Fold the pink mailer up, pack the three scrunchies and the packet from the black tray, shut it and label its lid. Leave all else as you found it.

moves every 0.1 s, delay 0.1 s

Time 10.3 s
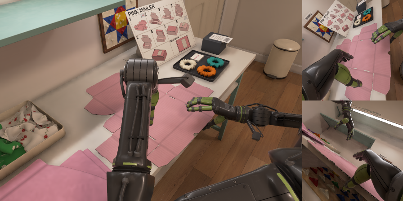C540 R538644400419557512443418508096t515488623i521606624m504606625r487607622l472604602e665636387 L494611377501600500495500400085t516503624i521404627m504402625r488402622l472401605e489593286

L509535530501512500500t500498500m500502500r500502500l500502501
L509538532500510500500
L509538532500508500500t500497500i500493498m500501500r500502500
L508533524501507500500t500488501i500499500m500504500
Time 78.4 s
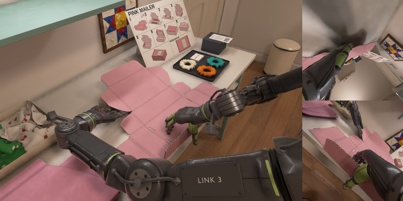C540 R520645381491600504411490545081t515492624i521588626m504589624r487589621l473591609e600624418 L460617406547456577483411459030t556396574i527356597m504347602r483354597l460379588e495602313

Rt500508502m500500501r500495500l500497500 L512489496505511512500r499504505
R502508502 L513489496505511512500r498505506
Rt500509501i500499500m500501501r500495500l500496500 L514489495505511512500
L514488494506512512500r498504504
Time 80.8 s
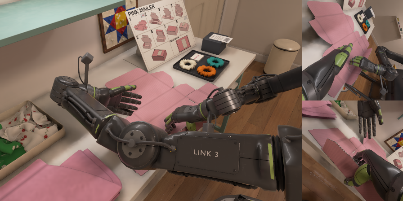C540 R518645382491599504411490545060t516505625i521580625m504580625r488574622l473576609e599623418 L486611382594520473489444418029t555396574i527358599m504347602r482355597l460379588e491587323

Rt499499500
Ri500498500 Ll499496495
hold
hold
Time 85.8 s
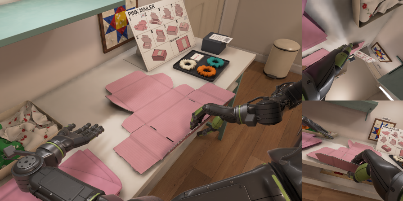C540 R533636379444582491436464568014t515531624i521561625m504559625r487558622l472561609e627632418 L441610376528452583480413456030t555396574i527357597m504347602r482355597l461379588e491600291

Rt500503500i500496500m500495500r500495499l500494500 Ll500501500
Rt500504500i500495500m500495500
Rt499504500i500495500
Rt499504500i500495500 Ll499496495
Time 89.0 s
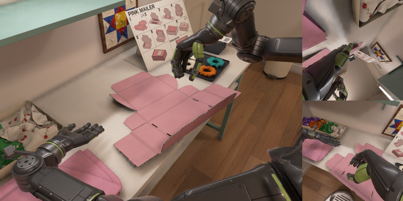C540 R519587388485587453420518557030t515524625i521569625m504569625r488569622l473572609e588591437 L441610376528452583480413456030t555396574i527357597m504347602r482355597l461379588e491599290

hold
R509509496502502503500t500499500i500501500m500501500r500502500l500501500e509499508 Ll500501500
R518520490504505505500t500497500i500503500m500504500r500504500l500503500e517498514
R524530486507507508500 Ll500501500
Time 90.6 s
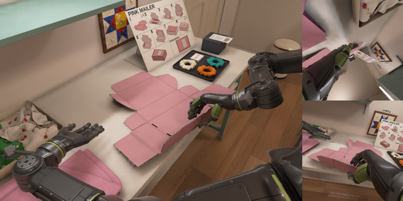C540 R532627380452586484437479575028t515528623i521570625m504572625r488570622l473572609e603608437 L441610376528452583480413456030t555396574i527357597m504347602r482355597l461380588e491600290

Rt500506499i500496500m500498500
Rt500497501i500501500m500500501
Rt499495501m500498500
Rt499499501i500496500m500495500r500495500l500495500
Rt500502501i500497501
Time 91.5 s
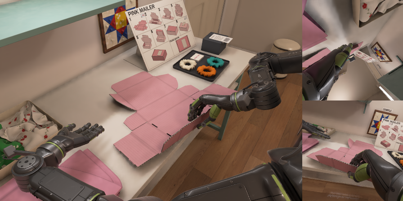C540 R531628381452586484437479575019t515530624i521564625m504564625r488564622l473565609e604608437 L441610376528452583480413456030t555396574i527357597m504347602r482355597l461379588e491600290

Rt500504500i500495500m500495500r500495500l500494500
Rt500504500i500495500m500495500r500495500l500494500
Rt500504500i500495500m500495500r500495500l500494500
Rt500504500i500495500m500495500r500495500l500495500
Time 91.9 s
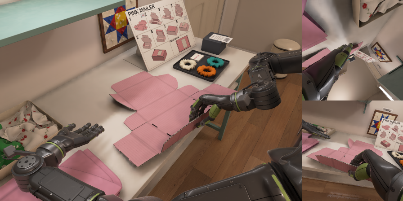C540 R531628381452586484437479575009t515535624i521559625m504558625r488558622l473559610e604608437 L441610376528452583480413456030t555396574i527357597m504347602r482355597l461379588e491600290

Rt500504500i500495500m500495500r500495500
Rt500505500i500495500
Rt501510497i500495498m500498499r500495500l500497500
Rt502521491i499491495m500496497r500497498
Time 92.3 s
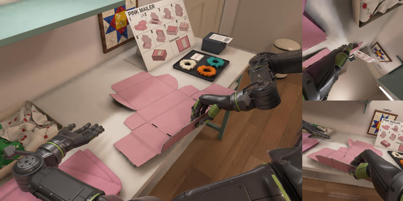C540 R531628381452586484437479575001t515538625i521553626m504553626r488553622l473553610e604608437 L441610376528452583480413456030t555396574i527357597m504347602r482355597l461379588e491600290

Rt503529485i499487493m500493495r501495498
Rt503528486r501495497l500498499
Ri498486494m501492496l501497499
hold
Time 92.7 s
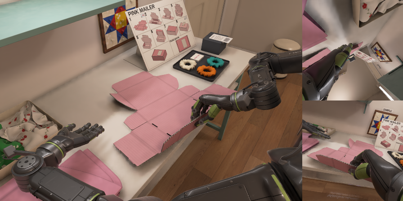C540 R531628381452586484437479575000t515540624i523552625m504552625r488552622l472551610e604608437 L441610376528452583480413456030t555396574i527357597m504347602r482355597l460379588e491600290

Rr500496498 Ll500501500
Rm500493497
R501495500499500499500
R501489500 Ll499496495
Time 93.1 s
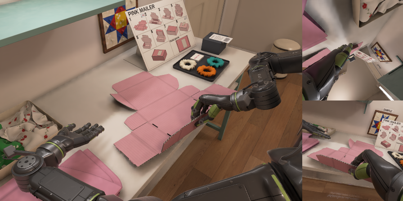C540 R531628381452586484437479574000t515540624i520552625m505552625r487552622l472551610e604608437 L441610376528452583480413456030t555396574i527357597m504347602r482355597l461381590e491600290

R501483501498499498500
R500478502496498497500
R498474504495497496500e494484507
R497471504495496496500
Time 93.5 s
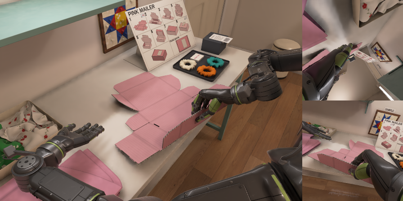C540 R531622381455587480434483574000t515540624i519553625m505552625r487551621l472550610e602605438 L441610376528452583480413456030t555396574i527357597m504347602r482355597l461380589e491600290

R495469505495496496500
R493468506495495495500
R491469506495495494500e492478507
R491471505495495495500t502526488i500484492
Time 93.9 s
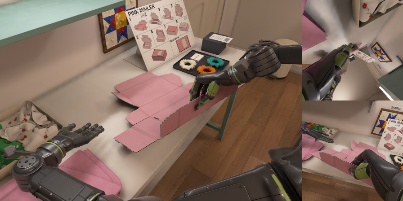C540 R529611383462588472430492571000t515541624i519553625m505552625r487550621l473549609e600598441 L441610376528452583480413456030t555396574i527357597m504347602r482355597l461380588e491600290

R490472506495494495500
R489472507495494494500
R489471508495495494500i503482492r501499500
R488471508496495495500
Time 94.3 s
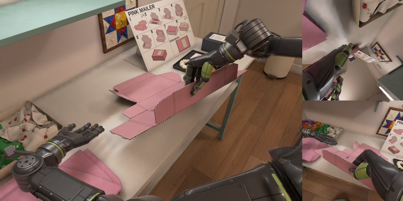C540 R524598385474588461423505564000t515541623i516554625m504552625r487549620l473549609e596589443 L441610376528452583480413456030t555396574i527357597m504347602r482355597l461379588e491599290

R490476507496495496500
R493484504497496497500t499525488i497484493r500499499
R497491503
Rt498526488i498485494r500496498
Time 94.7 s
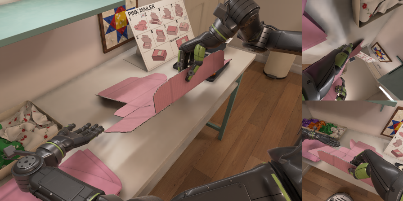C540 R520588388482587455420514558000t518541624i523553625m505552625r488550621l473549609e593583443 L441610376528452583480413456030t555396574i527357597m504347602r482355597l460379588e491599290

R501499501500501500500t500525488i502483493r501497499
hold
R501499500500500500500
R501499499500498500500t496527488i492488495
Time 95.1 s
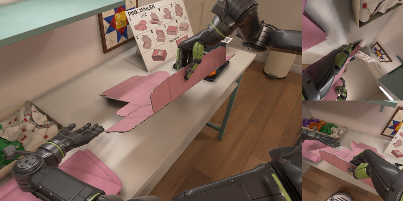C540 R519587388483587454420515558000t519540624i528552625m505551625r488549621l473549609e592583443 L441610376528452583480413456030t555396574i527357597m504347602r482355597l460379588e491599290

R501499500500497500500
R501499500500495500500t497527487m500495497r500496498l502498499
R501498500500494500500t499525488i498484493m500493497r500495498l500499500
R501498500500494500500
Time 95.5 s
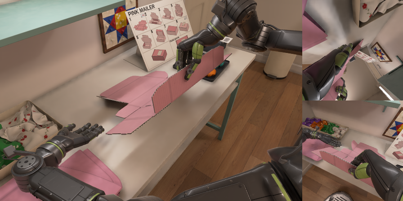C540 R519587388485587454417515554000t516541624i520554626m504552625r488549621l474549609e593583443 L441610376528452583480413456030t555396574i527357597m504347602r482355597l460379588e491599290

R501498500500494500500i500482492l499500500
R501498500500494500500
R501498500500495500500
hold
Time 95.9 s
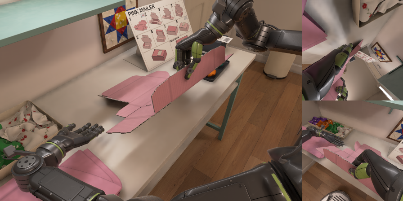C540 R519587388489587453413515547000t515541624i517554626m504551625r488548621l473548609e593583444 L441610376528452583480413456030t555396574i527357597m504347602r482355597l460379588e491599290

hold
R502499500 L506502513501500499500l500501500
Rt499525488i503481491 L511506527501501498500
L516508540501501497500l500498497
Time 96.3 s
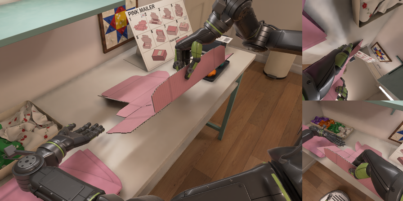C540 R519587388490587452412515545000t515541624i516554626m504551625r488547620l473548609e593583444 L442611378528451583479413455030t555396574i527357597m504347602r482355597l461380588e491600292

L518509545502501496500
Ri500483493m500495497 L519511544502501495500
L518511541502501496500l499497496
Ri497485494 L519510536501500496500
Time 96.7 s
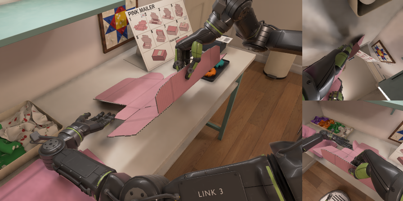C540 R519587388491587452412515545000t516540624i523554626m504551625r488548621l473548609e593583444 L449615396526447581473416454030t555396574i527357597m504347602r482355597l461380589e494603305

Ri493488495 L520509533501499496500
L519507528
Ri497486494r501495497 L516504525500499499500
Ri498485493 L511501519
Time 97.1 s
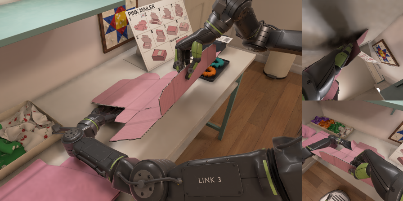C540 R519587388491587452412515545000t515540624i522553626m503551625r487549621l473548609e593583444 L455619409524444580469418452030t555396574i527357597m504347602r482355597l461380589e497606315

L507500513
L504499506500500500500
Ri501483492r501498499
hold
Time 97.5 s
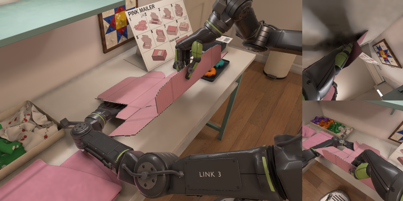C540 R519587388490587452412515545000t514540624i519554626m503551625r488548620l473548609e593583444 L459621417523444580469418452030t555396574i527357597m504347602r482355597l461380589e499606319

hold
Ri492488494m501497498r500499500 L502498500
hold
Lt500500501e497498499
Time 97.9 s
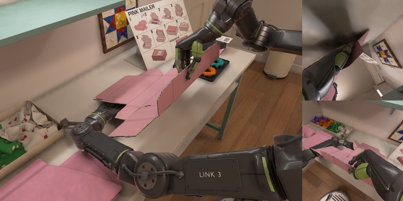C540 R519587388491587453412515545000t516538625i528552625m504550624r488547620l473548609e593583444 L459621417523444580469418452030t555396574i527357597m504347602r482355597l461380588e499606319

Rt500526488i497484493r500497498
Le495494498
hold
Le494491499
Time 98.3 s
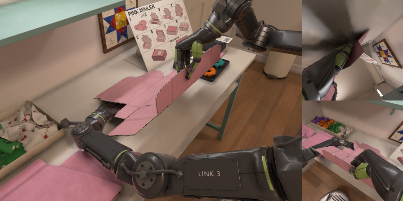C540 R519587388490587452412515545000t513540624i521554625m504552625r488549621l473548609e593583444 L459621417523444580469418452030t556396574i527357597m504347602r482355597l461380588e498605318

Rt502526488m500495498
Le495492500
hold
hold
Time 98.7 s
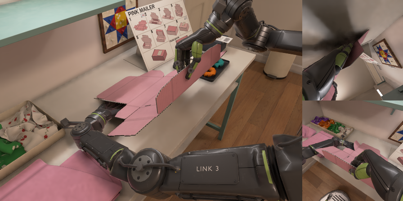C540 R519587388490587452412515545000t513540624i520554625m504552625r487549620l473548609e593583444 L459621417523444580469418452030t556396575i527357597m504347602r482355597l461380588e496602317

hold
R506503499501500502500
R511509498503500504500
R516516496505500506500t503526488
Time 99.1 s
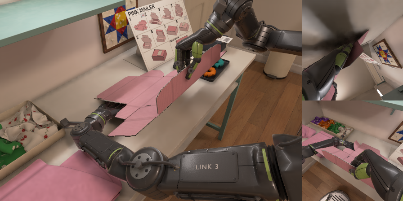C540 R520587388489588453412514545000t513540624i520554625m503552625r487549620l473548609e594584444 L459621417523444580469418452030t556396575i527357597m504347602r482355597l461380588e495602317

R518520494507500508500
R517525492507500509500e519517504
R515528490507500510500
R515530490508500510500 Ll500498496
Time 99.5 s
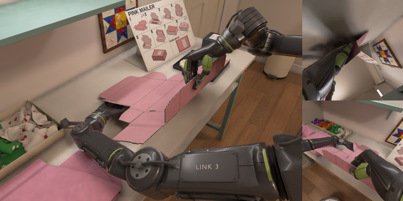C540 R526596386479590461411499546000t513540624i520554625m503552625r487548620l473548609e601590446 L459621417523444580469418452030t556396575i527357597m504347602r482355597l461379588e495602317

R514531490508499510500
R513532490508499510500 Ll499497496
R512532490507500510500 Ll499497495
R510532492507500510500t504526488i500483493 Ll499498495
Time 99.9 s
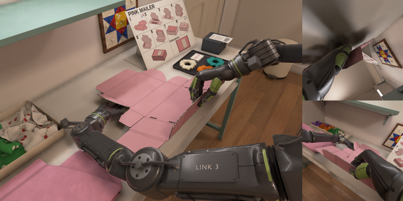C540 R531610382466590471412481544000t513540624i520554625m503552625r487548620l473548609e609601444 L459621417523444580469418452030t556396575i527357597m504347602r482355597l461379588e495602317

R507531494507500509500e523521492
R506529496507500508500 Ll499501499
R506528497506500507500 Ll499498496
R505526497505500507500 Ll499499499
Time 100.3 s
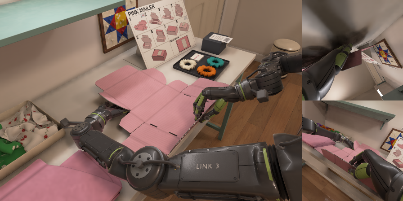C540 R534624379454587480416465541000t517540624i526553626m504550625r488547620l473548609e619611440 L459621417523444580469418452030t556396575i527357597m504347602r482355597l460377583e495601317

R504523497505500506500e517512494
R504519497504499505500 Ll500501502
R503515497503499505500 Ll500501502
R503511498503500504500i493483492m501497499 Ll500501502
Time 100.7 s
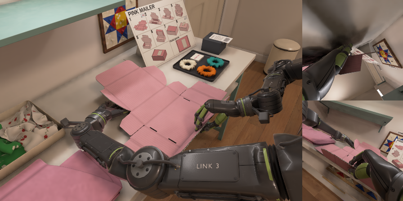C540 R535634378447583486420455539000t517539624i526553626m504550625r488547620l473548609e627617437 L459621417523444580469418452030t556396575i527357597m504347602r482355597l459376582e495601317

R502507499502500502500
R501503500 Ll500501502
Rt499527487i493482491 Ll501501502
hold
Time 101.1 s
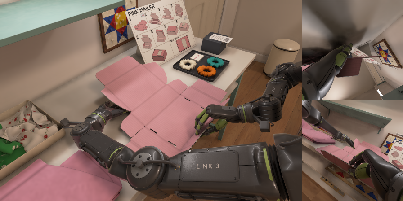C540 R536637378443582488421451537000t517539624i527553626m504551625r488547620l473548609e629619435 L459621417523444580469418452030t556396575i527357597m504347602r482355597l460377584e495601317

hold
Ri500484493m500496498
Rt500520491i502488495m500497498r501498499
Rt500507498i502495499m500499500r500499500
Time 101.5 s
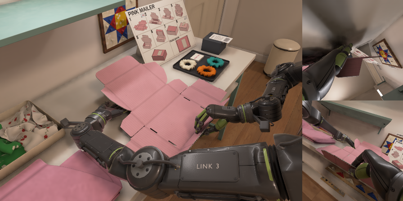C540 R536637378443582488421451537000t516540624i517553625m504552625r488548620l473548609e629619435 L459621417523444580469418452030t555396575i527357597m504347602r482355597l461377585e495601317

Rt500499500i501501500m500501500r500501500l500501500
Rt500497500i499503500m500503500r500503500l500504500
Rt499496500i499506500m500505500r500503499l499505500 Ll499500500
Rt499484500i500514500m500515500r499519501l499519501
R501499499500500501500t499487500i502514500m500511500r500517501l499516501
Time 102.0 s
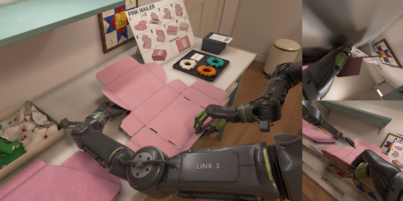C540 R536638378444582488421451537004t516537624i518556625m504555625r488550620l473552609e629619435 L459621417523444580469418452030t555396575i527357597m504347602r482355597l460377585e495601317

Ri503509500m500511500
Rt500498500m500505500r500506501l501507499
Rr500503501
hold
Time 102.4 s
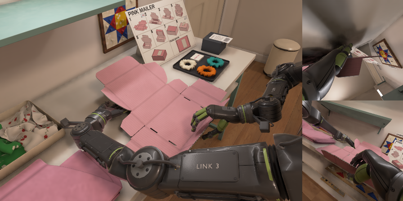C540 R536638378443581488421450537030t515524624i520569625m504569625r487568621l472568610e630619435 L459621417523444580469418452030t555396575i527357597m504347602r482355597l460377585e495602317

hold
hold
hold
R498500501500501496500t500493500i500507500m500507500r500508500l500508500 Ll501500500
R495501502500501492500t500495500i500505500m500505500r500506500l500506500e482495503
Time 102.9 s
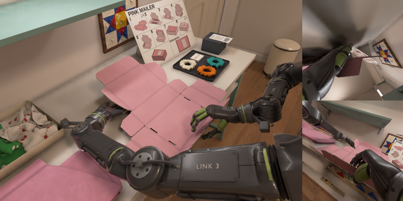C540 R536638378444582488421451537031t515524625i521569625m504570625r487570622l472572609e630619435 L459621417523444580469418452030t555396575i527357597m504347602r482355597l460377585e495602317

R492502503500502488500t500484500i500516500m500515500r500515500l500515500
R491503503500502484500t500496500i500504500m500504500r500504500l500505501
R490502502502502483500t500487500i500513500m500513500r500513500l501508500
R489501501505502483500t500496500i500503500m500504500r500503500l501502500
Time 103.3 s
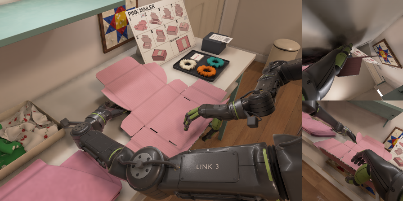C540 R533640379458590489415465539054t515512625i521582626m504581625r487582622l472585610e620617436 L459621417523444580469418452030t555396575i527357597m504347602r482355597l461377585e495602317

R488500501506502482500t500485500i500514500m500515500r500514500l500513496 Ll499500500
R489501500507502483500t500493500i500506500m500505500r500505500l500505499
R492503500506501487500t500485499i500514500m500514500r500512499l500512495e470491492
R495505500504500491500t500485497m500513500r500512499l500509495
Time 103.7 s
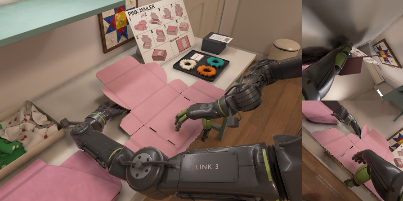C540 R528641380484599499409486540079t515500625i521594626m504593626r487593622l472594607e604614432 L459621417523444580469418452030t555396575i527357597m504347602r482355597l460377585e495602317

R498508500503500494500t500485496i500508499r500511500l499509495 L503498499
R499511500t500491496i500504498r500506500 L504498498500499501500l500501501
R500511500501501498500i500504499r500503500l499504498 L505499497501499502500
R501510500t500501501m500502500 L505498497
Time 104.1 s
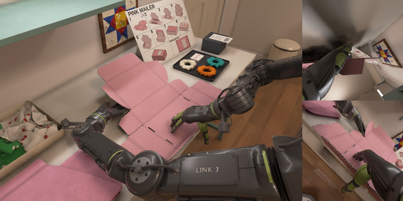C540 R527644380492600502409491540096t515484621i521603625m504604626r487606622l472601604e599613430 L460621416523444580470418451030t555396575i527357597m504347602r482355597l460377585e495602315

R501508500t500504502
Rt500505502m501502500 Ll499501501e502503499
hold
Rm501503501 Ll498501501
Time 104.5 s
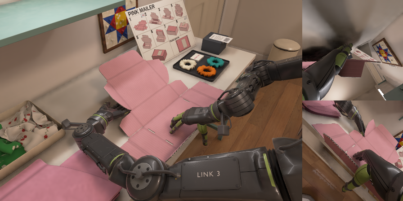C540 R527646380491600504409490540096t515487622i521606624m503605624r487607622l472604602e599613429 L461621415523444579472418450030t555396575i527357597m504347602r482355597l461377585e495604313

hold
Rm501503501
hold
Rm501504501 L501499500
hold
hold
Ll498502502
Rm502504500
hold
Ll499501501
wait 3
Rm500502501
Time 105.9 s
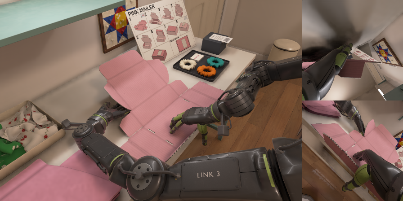C540 R527646380491600504409490540096t515488623i521606624m504608625r487607622l472604602e599614429 L461621415524444579472418450030t555396575i527357597m504347602r482355597l460378585e495604313

Rm500501501
hold
Rm500500501
hold
hold
Rm500499501 Ll499500500
hold
hold
hold
Rm500498501
hold
hold
Rm500498502
Ll500501501
hold
Rm500497501
Ll499501501
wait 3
Rm500497501
hold
Ll498501501
Rm500496501
hold
hold
R499505502498500496500t500507502i500493501m500493501r500495500l501497502
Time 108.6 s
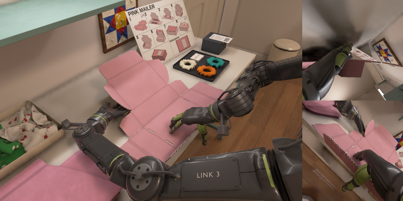C540 R526646380491600504409490540096t515488623i521606624m504607625r487607622l472604602e599614430 L461621415523444579472418450030t555396575i527357597m504347602r482355597l460377585e495604313

R495504503t500511502i500487501m500488501r500489500l501492504 L502498500500500500500
R494504504498500496500t500505502i500487501m500486501r500488500l501491504 L504495500501502502500
R494504504498500496500t500507502i500499501m500498501r500495500l500496502 L506492500501504505500
R494504504498500496500t500507501i500502501 L509489500502506509500e501497506
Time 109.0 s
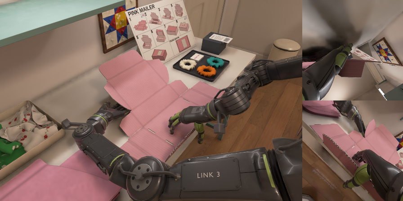C540 R524645381493600503409492540086t515495625i521594625m504599624r487597622l473597606e597613429 L461620415525443579473418450030t555396575i527357597m504347602r482355597l460377585e495604313

R494505505498500496500t500510500i500502500m500501500r500498500l500498501 L511487499504508511500l499501501
Rm500499500 L512487498504509511500e501498506
Rm500501501 L513487497504509511500
R501506501t500504500i500498500m500499501r500496500l500497501 L513487496505509511500
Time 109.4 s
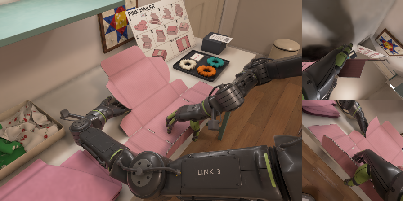C540 R522645382495600502408494540076t515503625i521593626m504595625r487594622l472595607e596611429 L465616414540445573479417448030t555396575i527357597m504347602r482355597l460377585e496603316

Ri500497500r500496500 L513487496505509512500
Rt500504500m500498501l500497501 L514489497504509511500
R502506501i500497500r500498500l500498501 L515489497504510510500
Rt500503500i500497500m500498501r500498500l500498501 L516489496504511510500
